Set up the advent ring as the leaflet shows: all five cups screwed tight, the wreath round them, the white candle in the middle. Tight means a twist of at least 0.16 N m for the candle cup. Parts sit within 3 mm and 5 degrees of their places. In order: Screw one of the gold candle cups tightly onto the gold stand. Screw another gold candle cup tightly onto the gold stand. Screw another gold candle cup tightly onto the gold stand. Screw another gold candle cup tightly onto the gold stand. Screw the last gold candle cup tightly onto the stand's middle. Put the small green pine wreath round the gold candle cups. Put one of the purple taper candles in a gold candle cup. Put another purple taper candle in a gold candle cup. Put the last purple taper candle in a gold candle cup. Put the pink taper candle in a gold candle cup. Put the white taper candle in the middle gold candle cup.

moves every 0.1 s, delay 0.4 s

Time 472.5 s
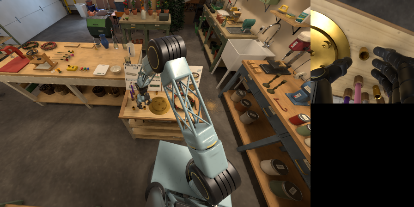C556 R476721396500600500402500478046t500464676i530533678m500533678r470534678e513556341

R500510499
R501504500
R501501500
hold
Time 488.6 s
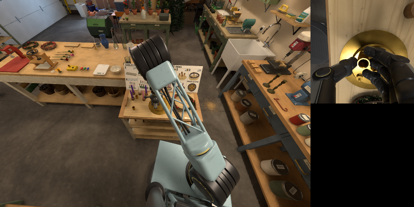C556 R503721394500600500508500600023t500478675i530511676m500525679r470511675e497555331

R500500500500548500500
R500500500500548500500t500508498
R501500500500548500500m500486496r500501500e479515490
R501500500500547500500i500501501
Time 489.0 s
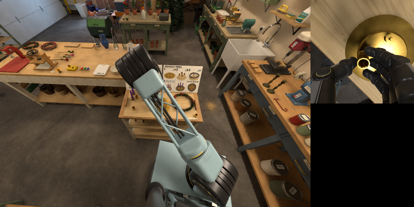C556 R503721394500600500574500567023t500478676i530512676m500525679r470512676e486560326

R501501500500547500500t500508497e478519489
R501501500500546500500m500488496e477521488
R501501500500545500500t500507497i500501500r500501500
R501501500500544500500e485516492
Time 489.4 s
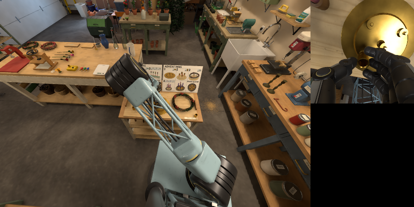C556 R502721394500600500600500504023t500477676i530512676m500524679r470513676e477566321

R502501500500544500500t500508497
R502501499500544500500t500510497i500499500r500499500e487515493
R501501499500544500500t500513496i500498499m500488496
R502501499500544500500r500498499e489515494
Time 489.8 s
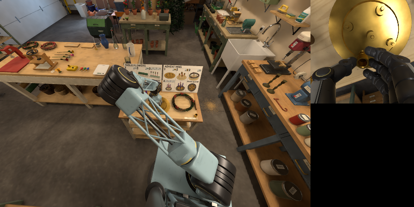C556 R502721394500600500581500441023t500476676i530513677m500523679r470513676e469573317

R502501499499543500500e486519492
R502501499499535500500
R502501498500518500500e493510496
R502501498500505500500
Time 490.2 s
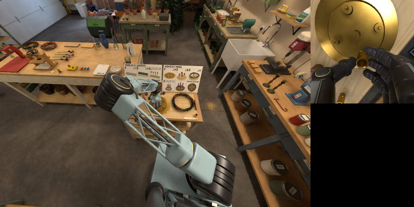C556 R502721395500600500530501404023t500476676i530513677m500522679r470513676e463579314

hold
hold
Rt500507498m500493498
Rt500501500m500499500
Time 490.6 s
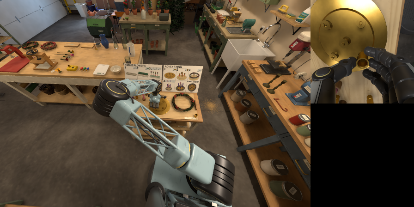C556 R502721395499600500482500402023t500476676i530512676m500522679r470512676e459584312

R501500497t500499500i500501500m500501500r500501500
R501501497500496500500
R501501498500482500500t500500499i500502500m500501500r500502500
R501501499499467500500t500500499i500502500m500502500r500502500
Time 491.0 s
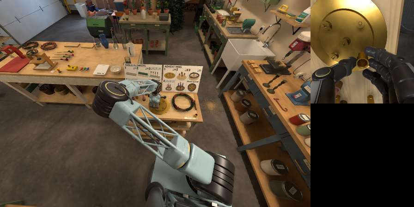C556 R502721395500600500482500402023t500476676i530512676m500522679r470512676e458585311

R501500499499458500500t500497499i500505500m500505500r500505500e508489505
R500500499500455500500t500493499i500513501m500507499r500513501
R500499499501455500500t500491500i500514502r500514502e508488504
R501499500500456500500t500495500i500512502r500512502
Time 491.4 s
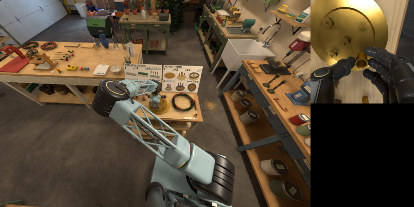C556 R503721395500600501498501400028t500473676i530513676m500524679r470513676e459584312

R501500500500456500500t500499500
R500500500500456500500e520480512
R501500500500456500500e524476513
R500499500500456500500t500501500i500501500
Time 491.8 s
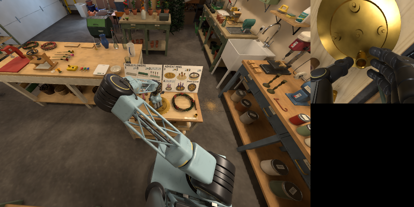C556 R503722394500600500558500418040t500466676i530525677m500530678r470525677e463579314

R500499500500455500500r500501500
R499499500500455500500
R500499500500454500500e518487509
R500500500500453500500
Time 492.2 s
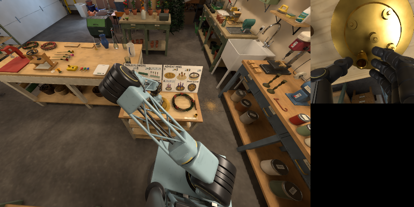C556 R503722394500600500595500469041t500466676i530530678m500531678r470530678e470571318

R501500500500452500500
R501499500500451500500e522487511
R501499500500449500500
R500500499499448500500
